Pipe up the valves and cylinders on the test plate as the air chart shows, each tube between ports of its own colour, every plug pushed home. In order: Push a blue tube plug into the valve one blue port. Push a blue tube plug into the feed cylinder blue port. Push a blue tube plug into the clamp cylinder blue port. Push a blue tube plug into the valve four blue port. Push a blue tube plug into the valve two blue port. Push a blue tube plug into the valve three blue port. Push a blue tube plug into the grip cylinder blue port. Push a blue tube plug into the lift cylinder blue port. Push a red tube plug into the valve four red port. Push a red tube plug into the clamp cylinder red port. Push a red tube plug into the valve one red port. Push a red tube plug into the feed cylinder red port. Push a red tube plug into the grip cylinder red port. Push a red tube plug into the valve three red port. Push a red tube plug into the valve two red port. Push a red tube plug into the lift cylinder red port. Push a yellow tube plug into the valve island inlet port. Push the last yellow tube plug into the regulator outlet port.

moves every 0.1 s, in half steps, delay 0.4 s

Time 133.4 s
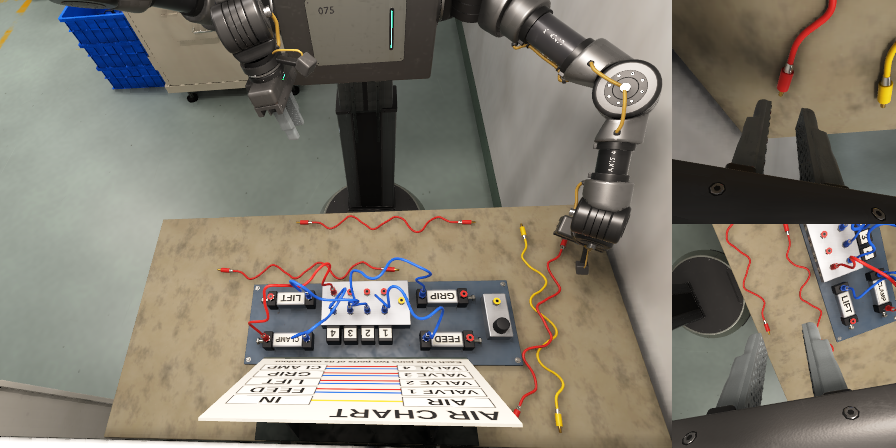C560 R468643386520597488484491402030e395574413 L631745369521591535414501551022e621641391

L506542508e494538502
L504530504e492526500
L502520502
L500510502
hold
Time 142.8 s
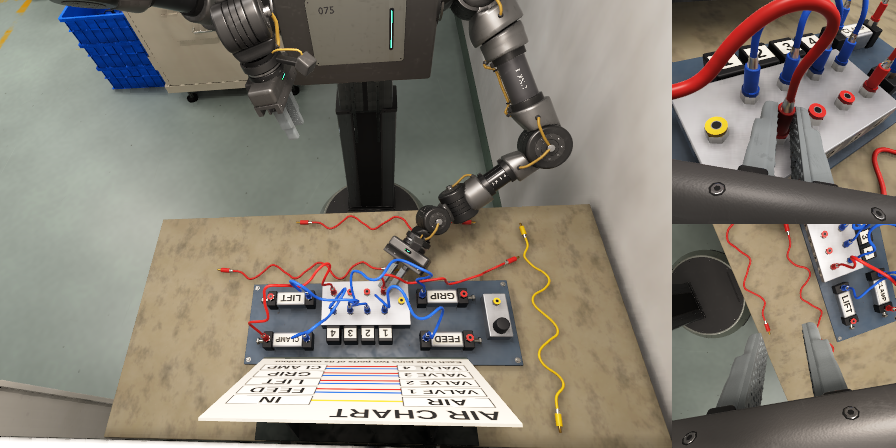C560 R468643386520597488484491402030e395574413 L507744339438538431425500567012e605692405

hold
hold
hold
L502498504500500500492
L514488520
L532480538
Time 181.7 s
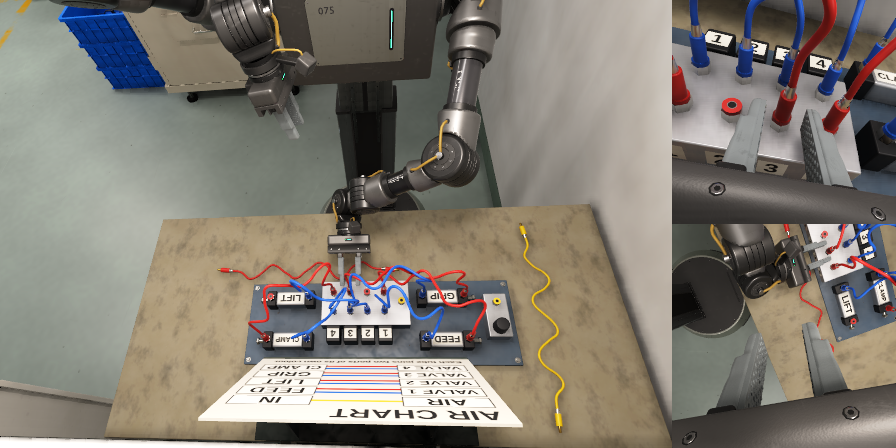C560 R468643386520597488484491402030e395574413 L485744345497537407400500503030e547676386

R504502498500502500492 L530420512520552492500e588366456
R506516494502510498500 L528412510516552486500e582360470
R512534490506518496500 L530408514512550484500
R518550486510530492500 L534404516510550482500
R526558484512540490500 L538408516510548478500
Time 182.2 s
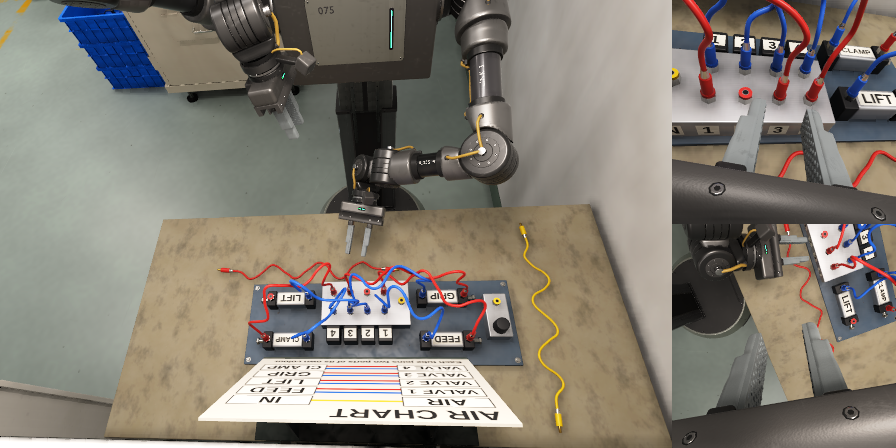C560 R468643386520597488484491402030e395574413 L491729359474549417404499529030e566664379

R532566484516548488500 L540408516508548476500
R534568482518552488500 L542410520508548474500
R530564480518554488500 L544412526508548472500
R528558478518556488500 L546410530508548470500
R524554482518554488500e510544472 L544410534510546468500e534384556
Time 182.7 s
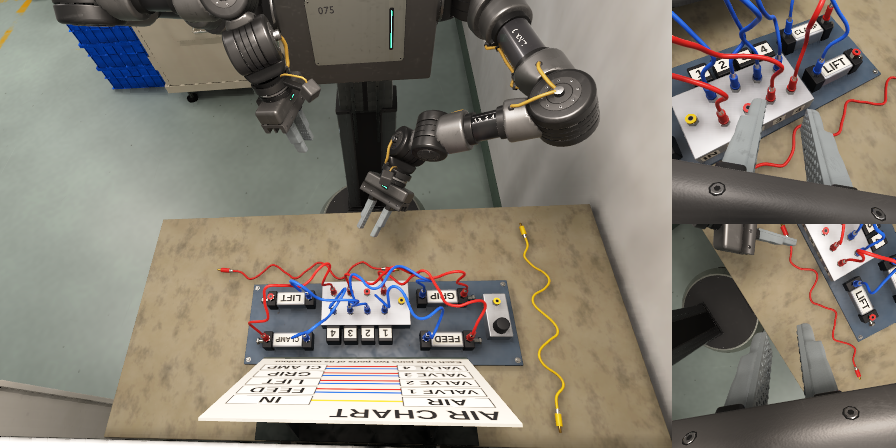C560 R472652383522597490463499407022e397580406 L499705363450563440428507569030e587628376

R522554486520554490500 L542408534510540466500e516384558
R522552490520554490500 L538400534512534464500e500388562
R522550488520556490500 L536394534512528464500e488392564
R520548486520556492500 L530396532510518466500e478402562
R520550486520556494500 L522400530510512470500e472414558
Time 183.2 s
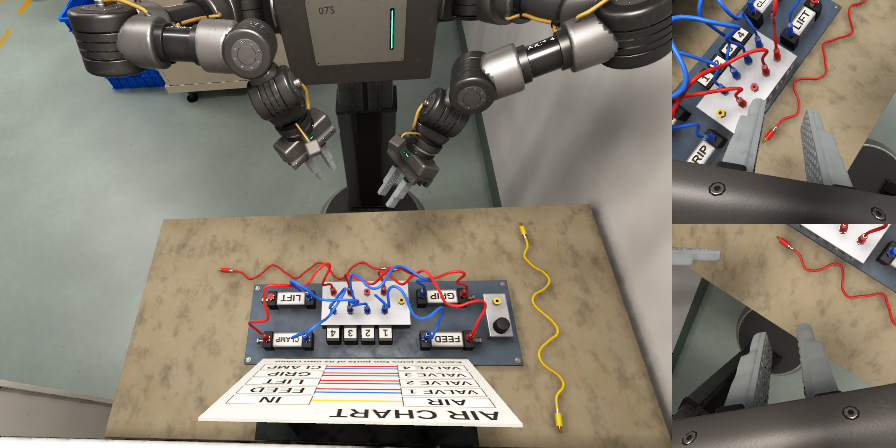C560 R481669378529596494424519438022e401594396 L511681370448579468466515593030e603598388

R524552486520554494500 L518414526510506476500e472432552
R524552486520556492500 L516426520506502482500
R524552486522556492500 L512446514504500488500
R522552486522554494500 L508464508504500492500
R520550486520554494500 L504482504
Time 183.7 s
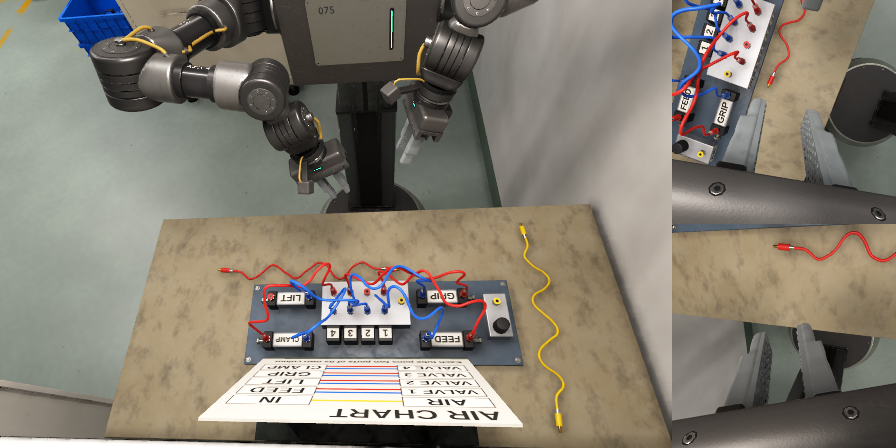C560 R487683375533594497406533488022e404606390 L520655378469594485492512599030e600572404

R520550486520556494500
R520552488522556494500 L500498500500500498500
R520554488522556496500
R520554488520556496500e518546492
R522556488522556496500
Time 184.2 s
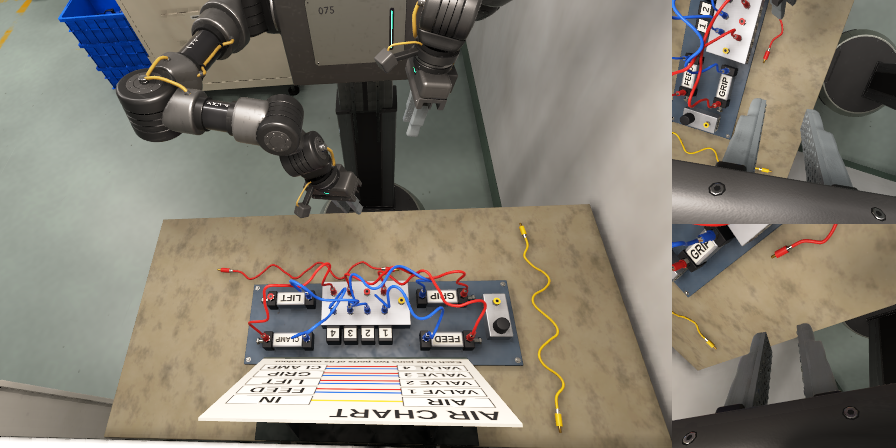C560 R493697371538593497416535542022e408620385 L522642382478597490494509599030e597563411

R522560488522554494500
R524564486522554496500
R526566486522554496500
R528566488522552496500
R524570488522548496500
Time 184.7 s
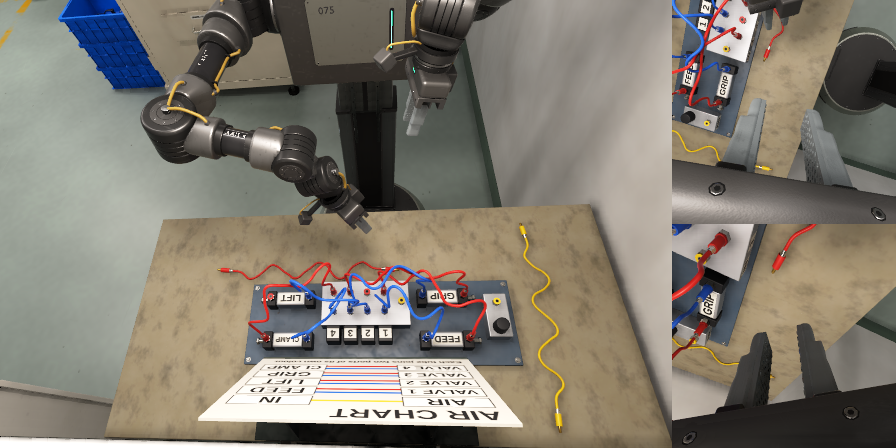C560 R499711367540592496451525583022e413634383 L522642382479597490494509599030e597563412

R522576488518542498500
R516574488510526500500e530548506
R514568490504512500500e528538506
R510550492 L500500500
R506536498
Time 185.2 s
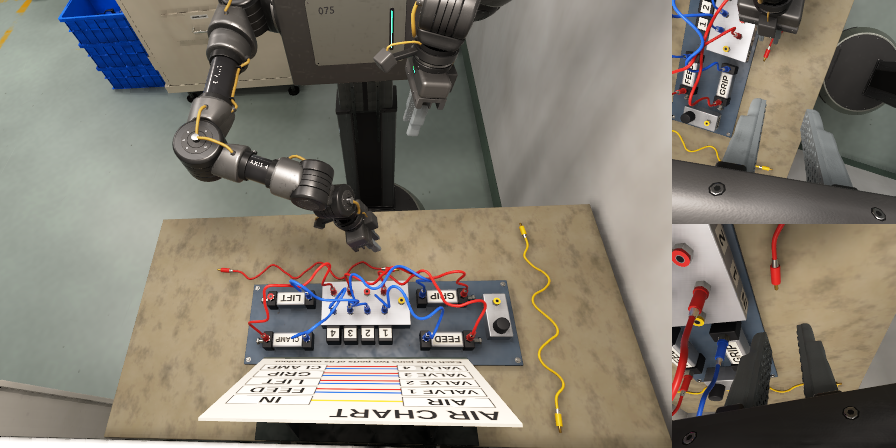C560 R505729363541591496497506600022e420651383 L522642382479597490494509599030e596563412

R502516500
R500504500
hold
hold
hold
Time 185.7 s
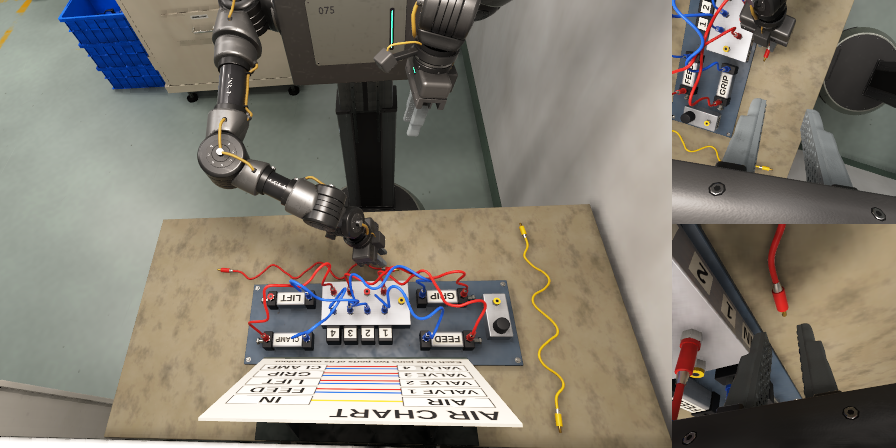C560 R509745361540591496509500600022e426661385 L522642382479597490494509599030e596563411

R506512500496500500500
R512526500492502500500
R518542500488502502500
R518550498486504502500
R514548496488504502500
R510538496492502502500
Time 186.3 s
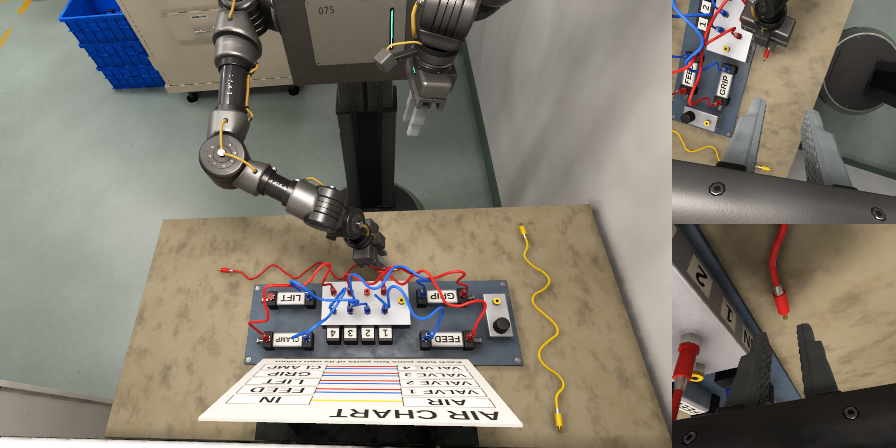C560 R509746361541591495509502600022e427662385 L522642382479597490494509599030e597563411

R506528498494500500500
R502520498
R498512500
hold
hold
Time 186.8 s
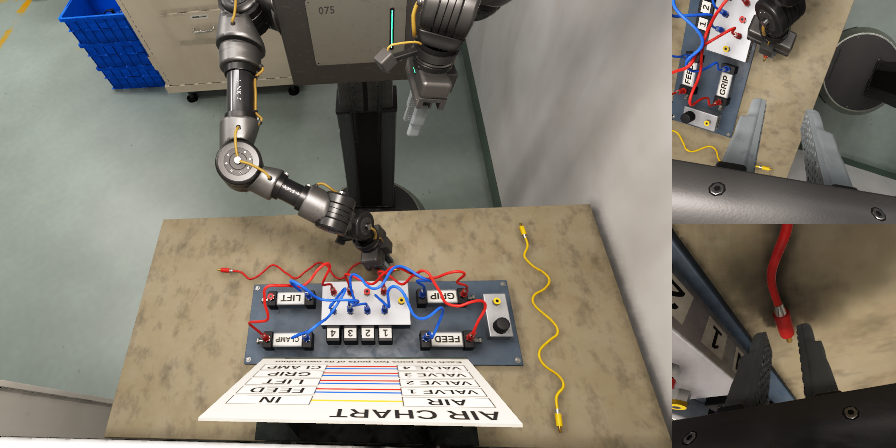C560 R513758360539591485512511599022e432670388 L522642382479597490494509599030e597563411

R500498500500500500478
hold
hold
hold
R500498502
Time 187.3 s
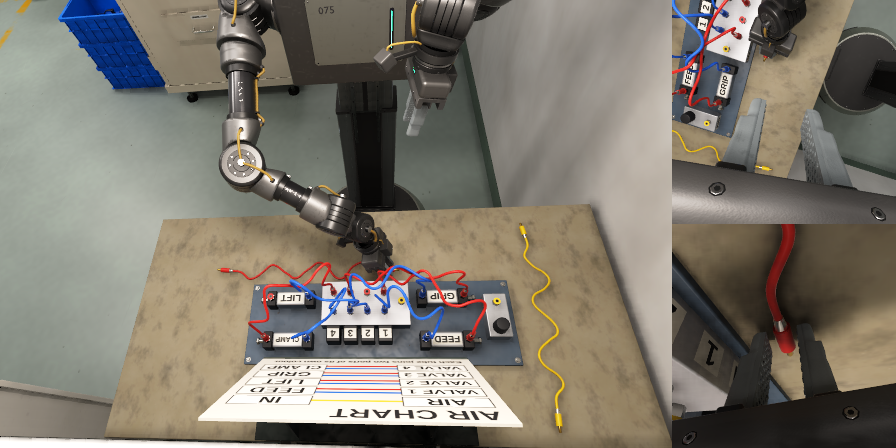C560 R513761360539590483512513598022e432672389 L522642382479597490494509599030e597563411

R500488504
R500474504
R502458504e492470488
R500450506
R500450506
